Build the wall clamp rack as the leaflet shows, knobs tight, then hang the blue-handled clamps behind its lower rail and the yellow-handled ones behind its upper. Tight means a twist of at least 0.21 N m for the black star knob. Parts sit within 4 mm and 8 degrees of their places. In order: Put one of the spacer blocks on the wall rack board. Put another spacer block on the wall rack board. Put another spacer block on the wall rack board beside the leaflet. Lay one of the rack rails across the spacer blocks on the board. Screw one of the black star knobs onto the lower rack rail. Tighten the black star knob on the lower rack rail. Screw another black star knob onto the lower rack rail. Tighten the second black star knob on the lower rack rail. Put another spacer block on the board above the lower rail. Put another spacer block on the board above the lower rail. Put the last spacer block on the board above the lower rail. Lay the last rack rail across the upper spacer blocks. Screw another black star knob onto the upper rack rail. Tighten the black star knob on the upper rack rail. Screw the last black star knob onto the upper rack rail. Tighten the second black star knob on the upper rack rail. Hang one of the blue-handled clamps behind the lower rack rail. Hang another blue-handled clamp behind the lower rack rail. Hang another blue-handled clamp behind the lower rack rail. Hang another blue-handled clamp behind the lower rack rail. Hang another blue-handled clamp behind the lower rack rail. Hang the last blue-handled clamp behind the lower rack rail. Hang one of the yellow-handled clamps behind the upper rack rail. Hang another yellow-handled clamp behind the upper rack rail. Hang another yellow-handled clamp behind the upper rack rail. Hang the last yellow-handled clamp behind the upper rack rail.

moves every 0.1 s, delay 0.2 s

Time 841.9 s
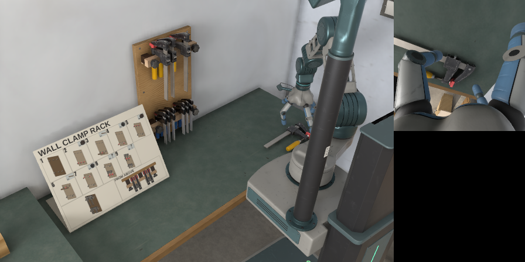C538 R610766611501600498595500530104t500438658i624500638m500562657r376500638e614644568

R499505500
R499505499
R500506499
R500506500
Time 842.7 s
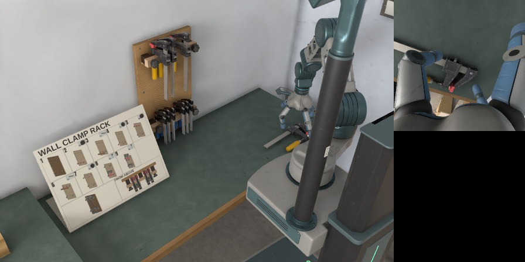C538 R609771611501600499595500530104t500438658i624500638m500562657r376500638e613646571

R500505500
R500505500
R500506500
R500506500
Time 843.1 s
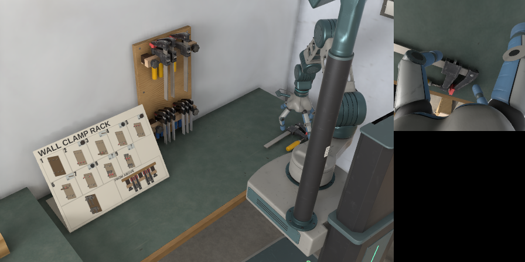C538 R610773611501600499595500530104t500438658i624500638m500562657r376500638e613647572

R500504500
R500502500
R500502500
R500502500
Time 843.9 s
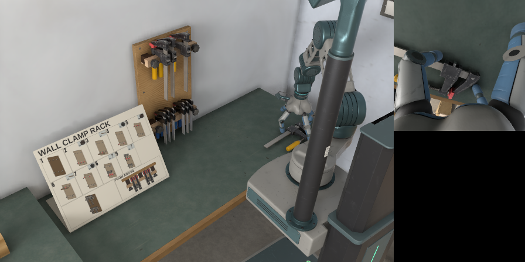C538 R610776611501600499595500530104t500438658i624500638m500562657r376500638e613649573

R500501500
hold
R500501500
hold
R500500500
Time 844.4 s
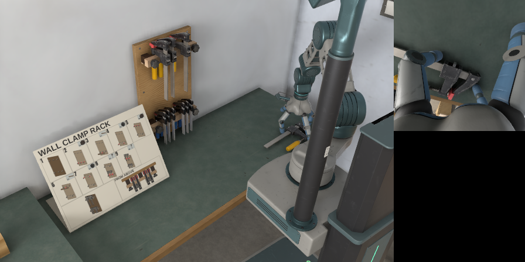C538 R610776611501600499595500530104t500438658i624500638m500562657r376500638e613650574

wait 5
R500500499t500502500m500497500
R501499499t500505500m500495500
R501499499m500495500
Rt500505500m500495500
Rt500505500m500495500
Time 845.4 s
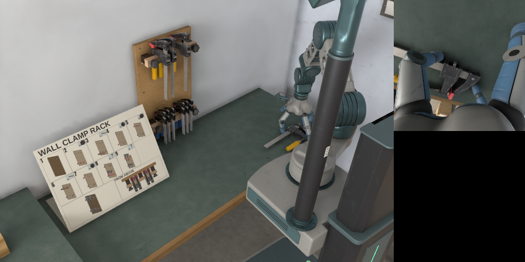C538 R610776611501600499595500530097t500442658i624500638m500558657r376500638e613649573

Rt500505500m500495500
Rt500505500m500495500
Rt500505500m500495500
Rt500504499i499500501m500493499
Rt500513497i497500503m500480496r503500503
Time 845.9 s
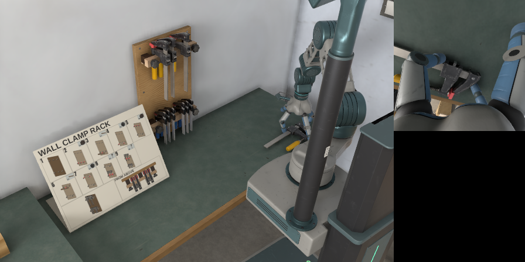C538 R610776610501600499595500530086t500448658i624500638m500553657r376500638e613649573

Rt500521495i495500505m500467491r506500506
Rt500523494i493500506m500464489r507500506
Rt500524494i493500505m500463489r508500506
Ri493500505r507500506
Ri493500505r507500505
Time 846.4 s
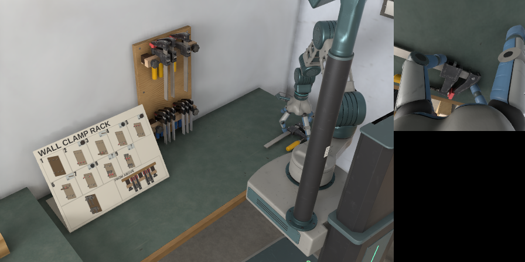C538 R610776610501600499595499530083t500449657i617500644m500551657r383500644e613649574

Ri493500505r507500505
Ri493500505r506500504
R500498500i493500504r506500504
R500496500i493500504
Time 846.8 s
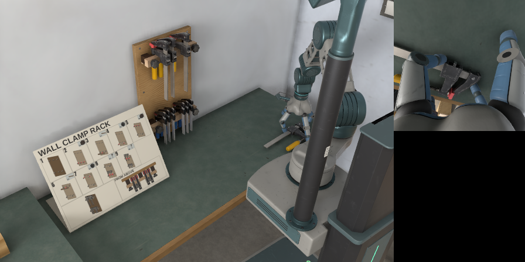C538 R610776610501600499595499530083t500449657i609500649m500551657r391500650e613649574

R500493500i492500504
R500491500i492500504
R500489500
R500488499
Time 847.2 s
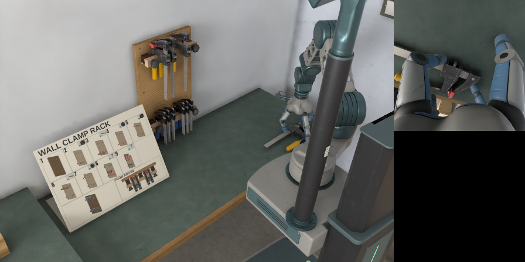C538 R610774610501600499595500530083t500449657i601500654m500551657r395500653e613648572

R500486498
R500486498
R501487498
R501487497
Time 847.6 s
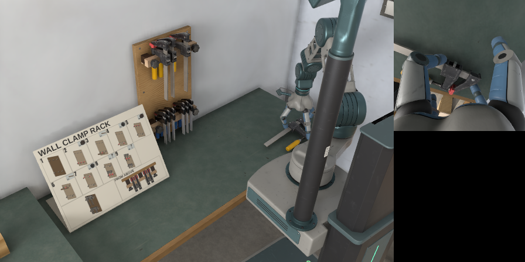C538 R610769610501600499595499530083t500449657i598500656m500551657r395500653e613644569

R501486497
R501486497
R500486498
R500487499499499500500
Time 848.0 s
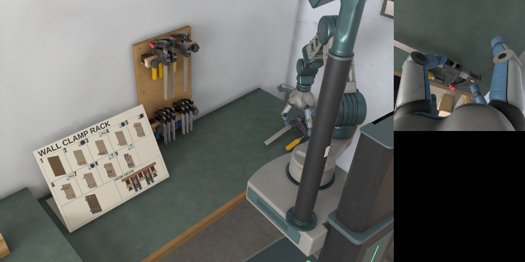C538 R610764609501600500595499530083t500449657i598500656m500551657r395500653e614641565

R499488502
R499488505499498500500
R498489506500497500500
R497490506500497500500
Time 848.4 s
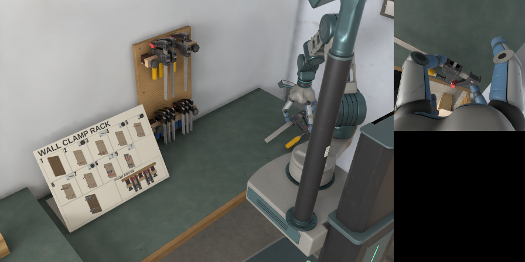C538 R610759609501600499595499532083t500450657i598500656m500551657r395500653e614639563

R497491508500497500500
R497493509499497500500
R497495508499497500500
R497496507499497500500
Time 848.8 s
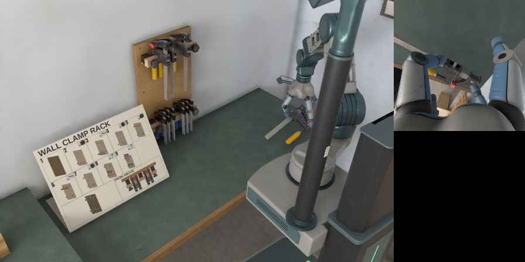C538 R609755613501600499593499537083t500450657i598500656m500551657r395500653e613638563

R499497505
R499499503500499500500
hold
hold
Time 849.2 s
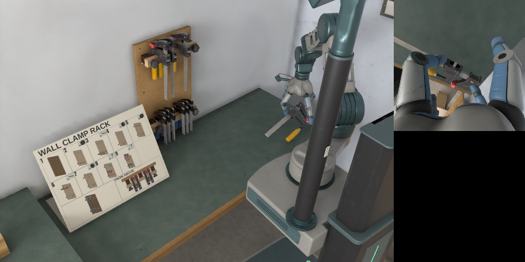C538 R608755615501600499592499539083t500450657i598500656m500551657r395500653e613639564

hold
hold
Rt500522495i513500493m500463488r499500499
Rr501500500
Ri513500493r513500507
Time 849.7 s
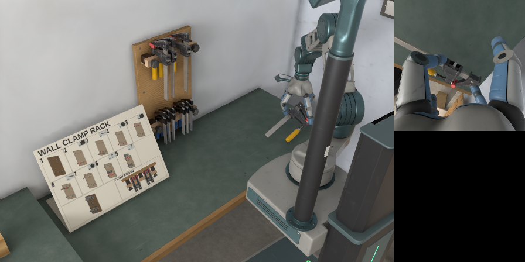C538 R608755615501600499592499539083t500449657i603500653m500551657r395500652e612639564

Ri510500493r513500506
Ri508500494r513500506
Rr514500505
Ri507500494r514500505
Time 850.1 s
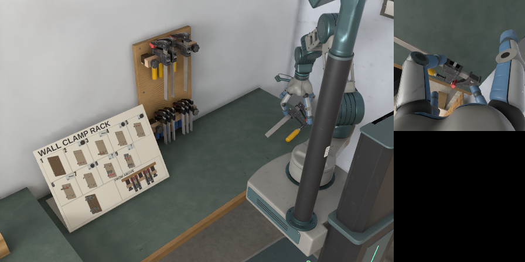C538 R608755615501600499592499539083t500449657i615500645m500551657r408500659e612639564

Ri507500494r514500504
Rr514500504
Rr514500503
hold
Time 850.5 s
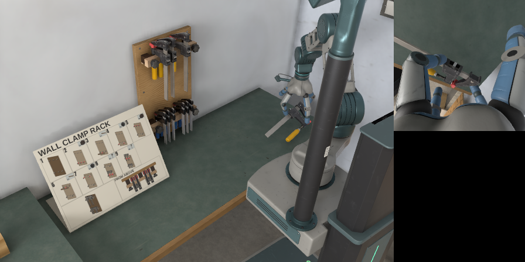C538 R608755615501600499592499539083t500449657i622500640m500551657r423500664e612639564

hold
Rr495500498
Rr514500501
hold
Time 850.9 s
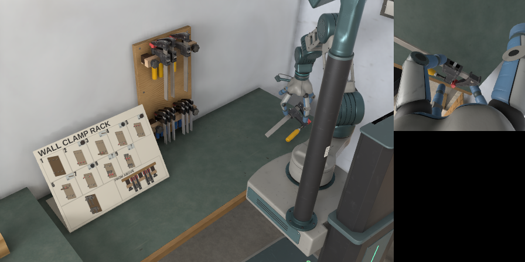C538 R608755615501600499592499539083t500449657i623500639m500551657r431500665e612639564

hold
Rr514500500
Rr514500500
Rr514500499
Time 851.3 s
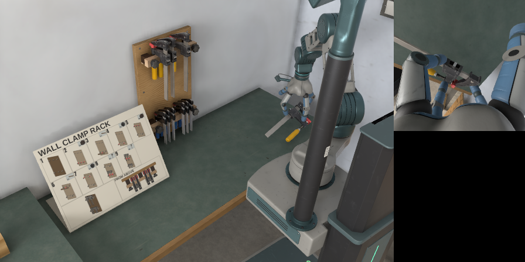C538 R608755615501600499592499539083t500449657i623500639m500551657r446500666e612639564

Rr514500498
hold
hold
Rr510500498
